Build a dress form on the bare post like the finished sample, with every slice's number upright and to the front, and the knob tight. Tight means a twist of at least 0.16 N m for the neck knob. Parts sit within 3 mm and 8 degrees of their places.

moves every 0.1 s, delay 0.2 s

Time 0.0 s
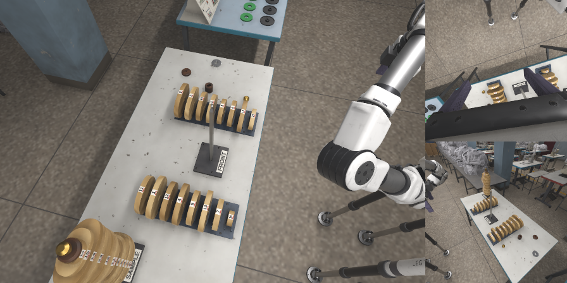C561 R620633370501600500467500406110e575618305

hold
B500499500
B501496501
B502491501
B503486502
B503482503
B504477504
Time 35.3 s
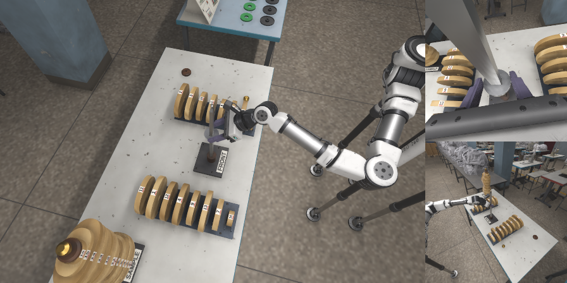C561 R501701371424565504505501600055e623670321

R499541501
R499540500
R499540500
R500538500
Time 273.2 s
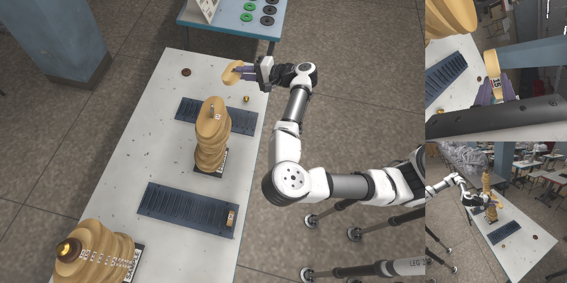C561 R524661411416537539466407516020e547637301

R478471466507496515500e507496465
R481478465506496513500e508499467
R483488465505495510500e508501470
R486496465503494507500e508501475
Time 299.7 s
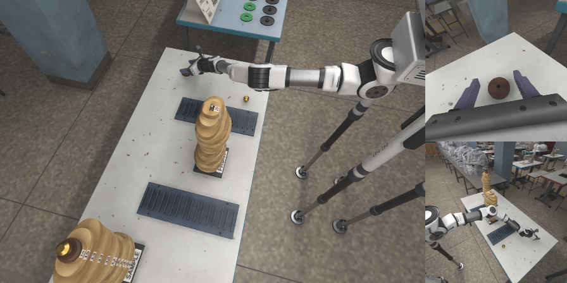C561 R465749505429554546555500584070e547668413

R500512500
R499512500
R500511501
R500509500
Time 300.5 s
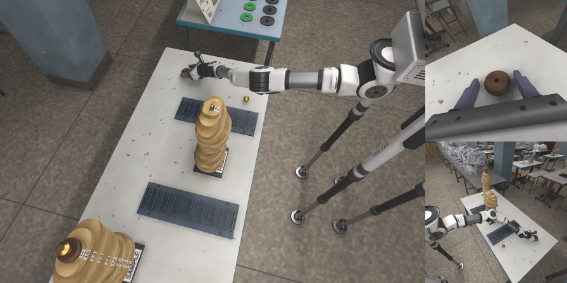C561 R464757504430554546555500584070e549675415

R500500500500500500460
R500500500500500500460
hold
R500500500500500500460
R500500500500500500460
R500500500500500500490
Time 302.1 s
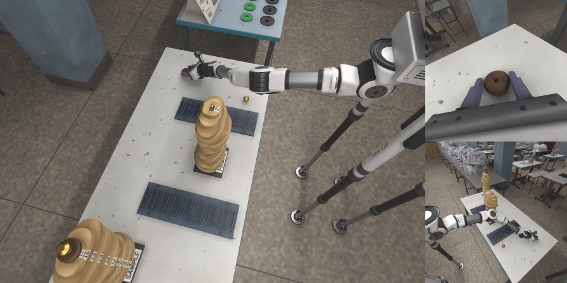C561 R464757504430554546555500584053e549675415

R502476497
R505475492500499500500
R509471484500497500500
R514466477500496500500
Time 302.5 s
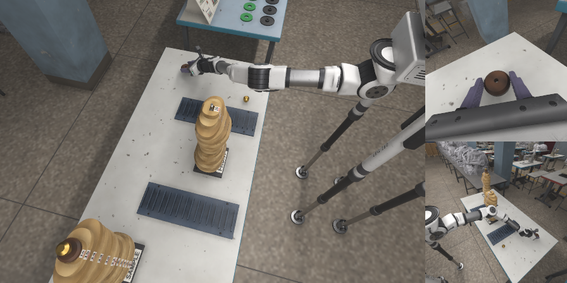C561 R465748504429554546555500584053e547668412

R518462470500496500500
R521459466500495500500
R521458466500495500500e499458465
R520458467500495499500e503456467
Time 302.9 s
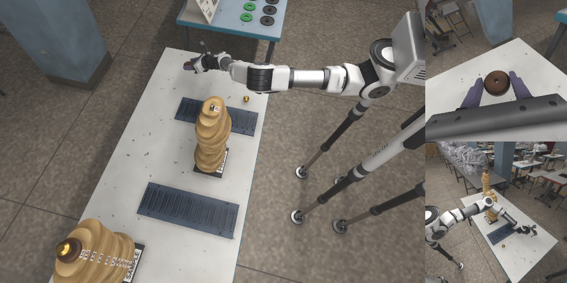C561 R471734494427553543550500586053e544656400

R519458467500495499500e506457469
R519459466500495500500
R520457467500495500500
R521457467500495500500e514465466
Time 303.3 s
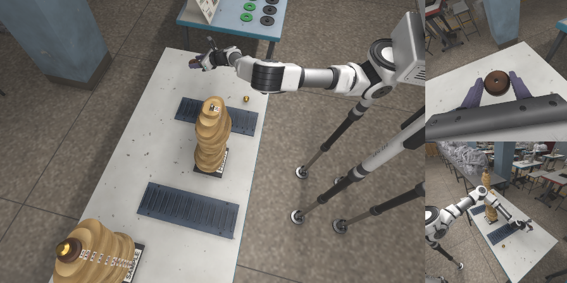C561 R479717480424554538544499590053e545639386

R520456466500495500500e514482460
R519457465500495500500e516490454
R519457464500495500500e518494454
R520457464500495500500e520494456
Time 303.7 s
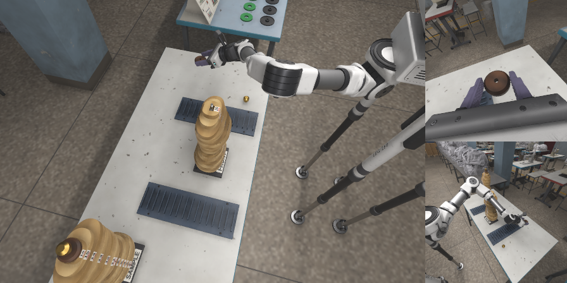C561 R488699467422554532538500593053e550626372

R519457465500494500500e520496459
R518458466500494500500e520501462
R517460465500494500500e523497464
R517461463500494500500e524501464
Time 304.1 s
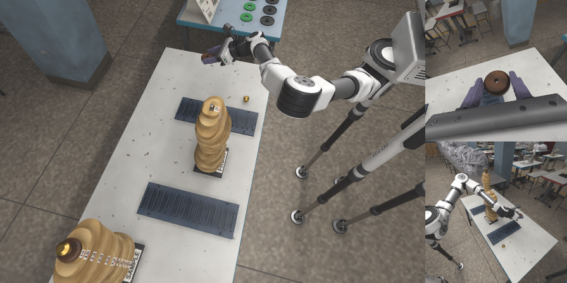C561 R497682453420554526531500595053e558623354

R515462460500493500500e527496466
R513465457500492500500e529495468
R509467454500492500500e530501468
R507468452500491500500e530505469
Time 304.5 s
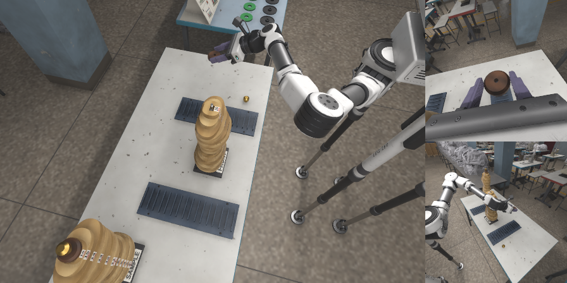C561 R504667438418554519523500597053e568623340

R504471449500490500500e534499471
R502473447500489500500e537493474
R500476446500489500500e538494475
R499479446500489500500e536497478
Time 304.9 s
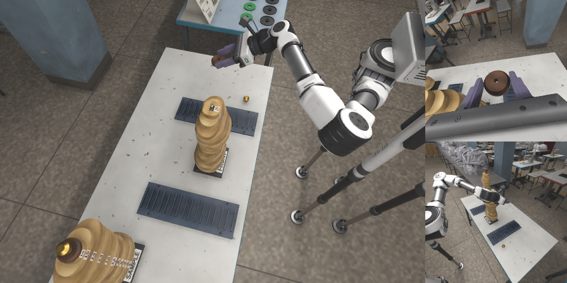C561 R507655418416554509511500599053e581623328

R497485449500491500500e534500481
R496490454500492500500e529503484
R495496460500493500500e523506487
R494500464500494500500e520506489
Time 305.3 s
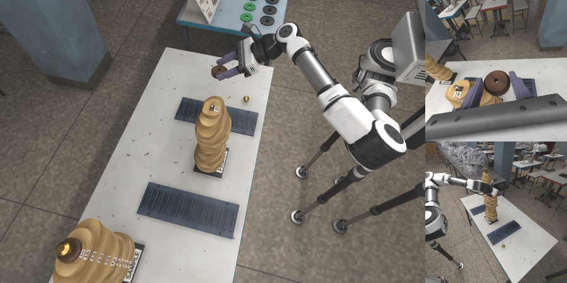C561 R507648399416554499498500600053e596621319

R492503467500496500500
R492504468500496501500
R492506470500496501500
R493507472500496500500
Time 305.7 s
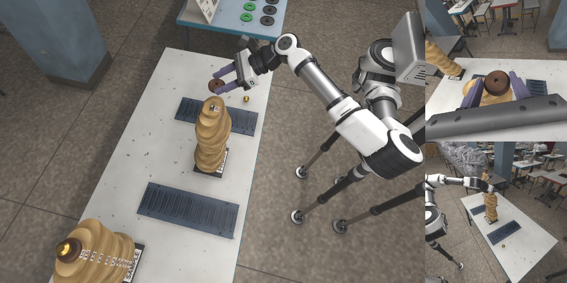C561 R505648383416554492490499599053e605624314

R494506478
R496504485500498500500
R498502492
hold
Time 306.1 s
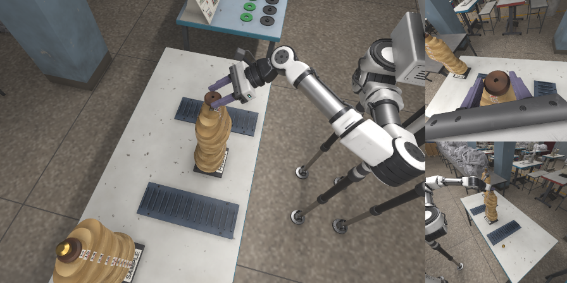C561 R502650372417554488486499599053e610628312

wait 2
R500501500
R499503500
R499503499
R499503499
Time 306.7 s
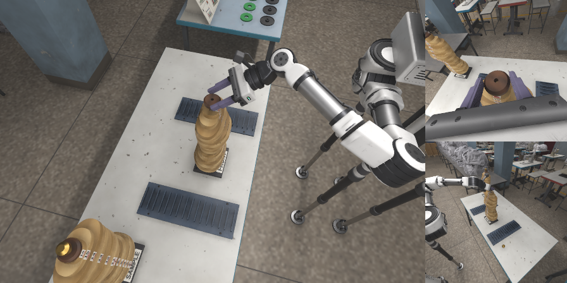C561 R502651371417554487484499599053e611628311

hold
hold
hold
R500501500
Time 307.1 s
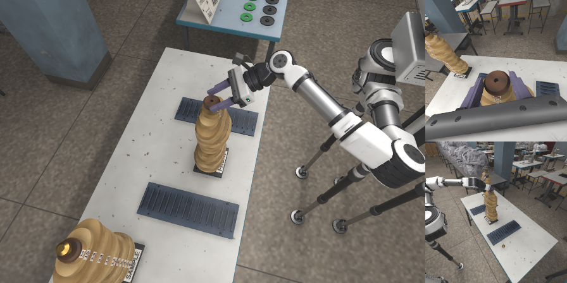C561 R501652371417554487484499599053e611629311

R500503500
R500504500
R500504500
R500505500
R500507500
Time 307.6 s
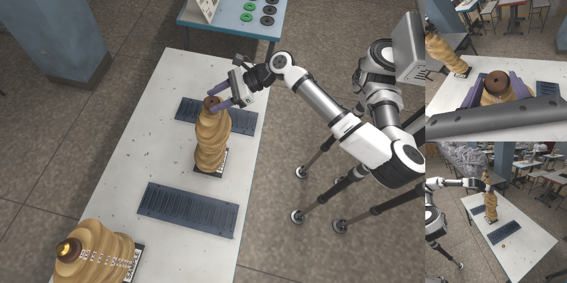C561 R501653371417554487484499599053e611630311

R500508500
R500507501
R500506501
R500506500
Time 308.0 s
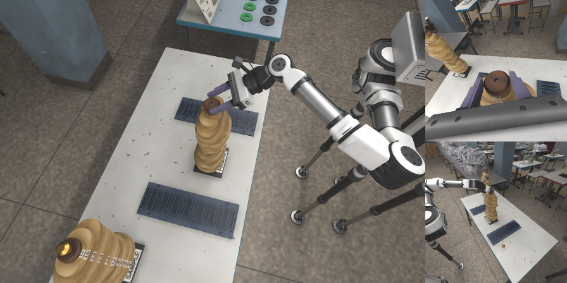C561 R501655371417554487484500599053e610631311

hold
hold
hold
R500500500500500500514
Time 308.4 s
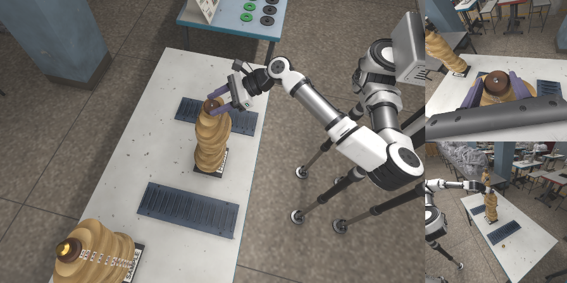C561 R501658371417554487484499599053e610632310

R500500500500500500513
hold
hold
hold
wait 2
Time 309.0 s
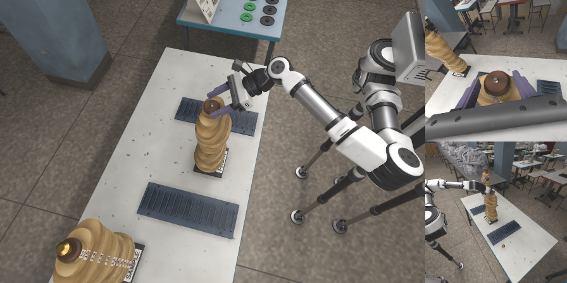C561 R501658371417554487484499599066e610632310

hold
R504496500
R507492501
R512487501
R515485503500500500480e511488500
R517486505501498499500
R517489508503496499500
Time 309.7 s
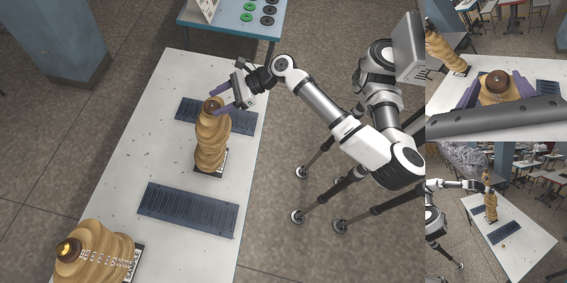C561 R504655371417554487484499599066e612631310

R516496514505492498500
R515502519506488498500
R514507523508485497500
R515510525509484497500
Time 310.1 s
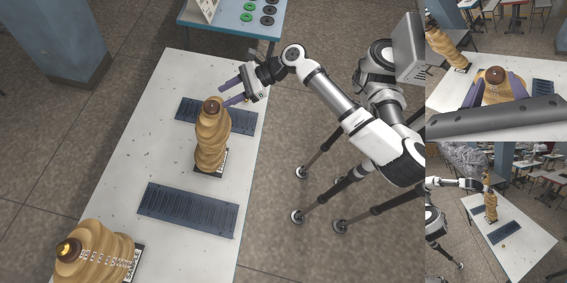C561 R511650374418555485479496598046e613626311

R516510526510484497500
R517510527510483496500e465485521
R517509527510483496500
R516509527509483496500
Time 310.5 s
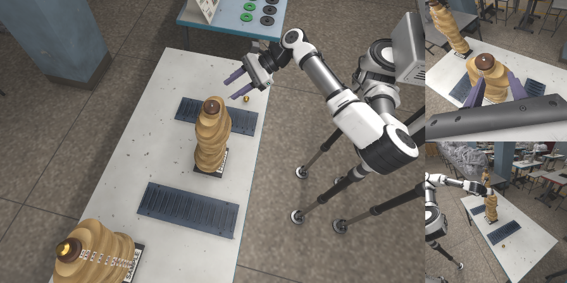C561 R516653383424560476461487591046e600621317

R516510527509483496500
R516510527510483496500
R516511527510483497500
R516513527510483497500e471497528
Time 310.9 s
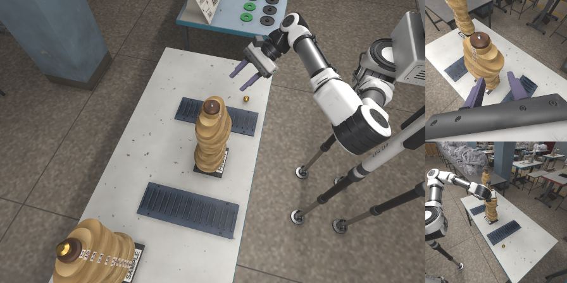C561 R523657395435568467438477575046e586616327

R515515526509483497500
R514517525509483496500
R513519526510484496500
R513520526510484496500e479506524
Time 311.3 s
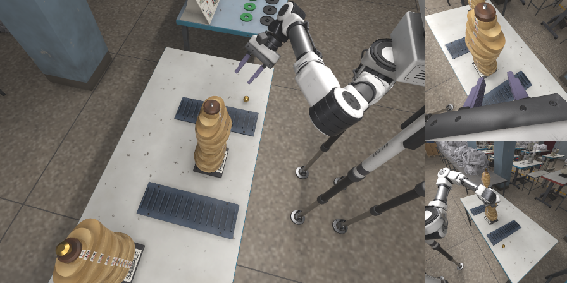C561 R529663406446575462421470554046e574615338

R513521525510483497500e486495524
R512523524510483497500e489493523
R511526524510483497500e486502521
R510529524510484496500e483514519
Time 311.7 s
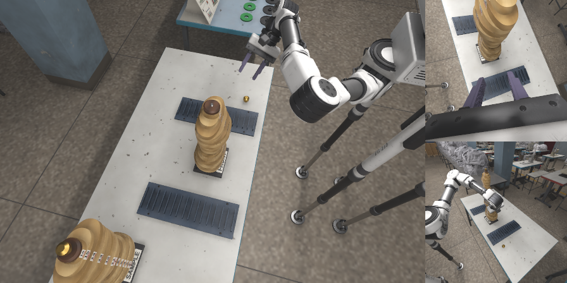C561 R534671416458583462410469531046e565617348

R510532524510484496500e482520517
R509534524510483496500e484521514
R508536523510483497500e485525514
R507538522510483497500e486529511
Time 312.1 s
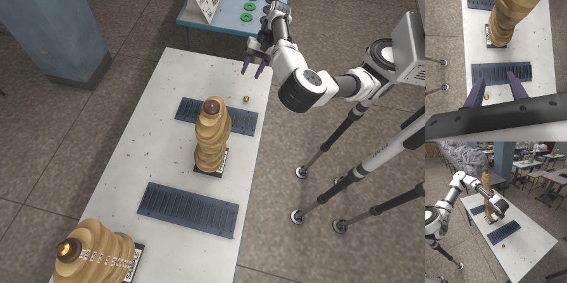C561 R538682426470589465405470505046e558620356

R507539522510484497500e488528509
R506540522510484497500
R506540522510484497500
R506539522510483496500
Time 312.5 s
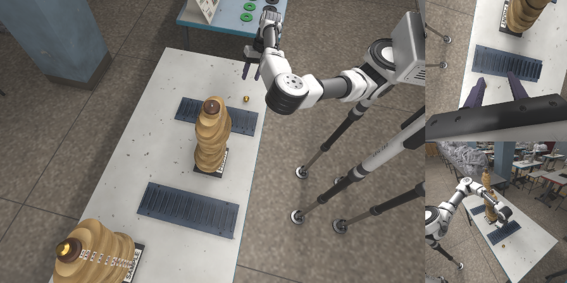C561 R541697435482594472406475478046e553630361

R506539521510483496500
R506539521510484497500e496531505
R505539522510484497500
R505538522510484497500e500541501
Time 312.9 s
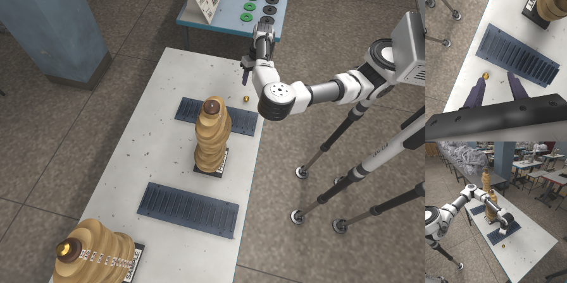C561 R544713444492598482413484454046e549644365

R505537520509485497500e502542500
R504535517508487498500e503534500
R502532512506491499500e502522503
R501530508504495499500
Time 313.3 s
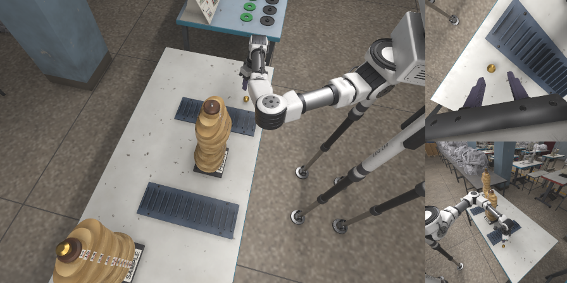C561 R546729452499600494425495434046e549659366

R500528505502498500500
R500527503501499500500
R500523502
R500516501
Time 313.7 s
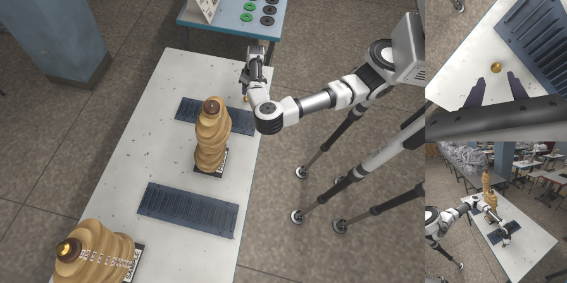C561 R546741456500600500431500427046e550667367

hold
R500502500
hold
hold
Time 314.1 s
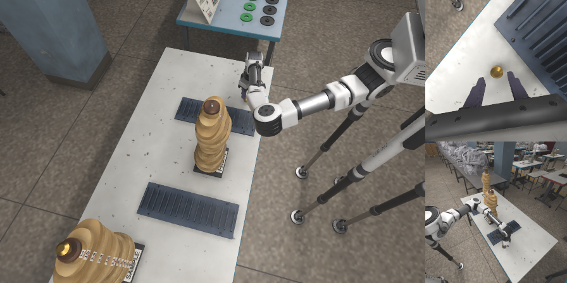C561 R546748457500600500431500427046e550671368

hold
R500503499
R500507499
R500511499
R500513499
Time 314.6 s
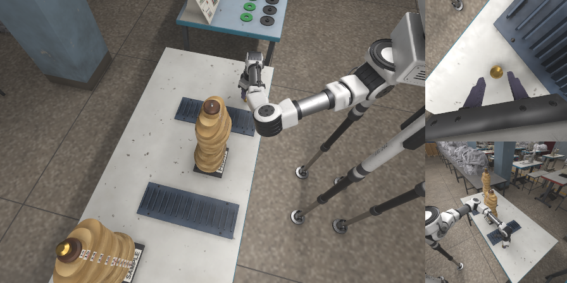C561 R546749457500600500431500427046e550672368

R500514498
R500514498e501503501
R499513498
R500511499
